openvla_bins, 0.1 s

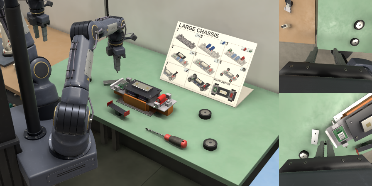R -106 -121 2003, 1 84 54, 41 49 -77, 8. L -481 -273 2061, 1 84 54, 79 33 -52, 48. Base. Camera 1101, -1 -84 -54

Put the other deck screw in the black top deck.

136 130 122 128 99 110 0 128 128 128 128 128 128 112 128 128 128
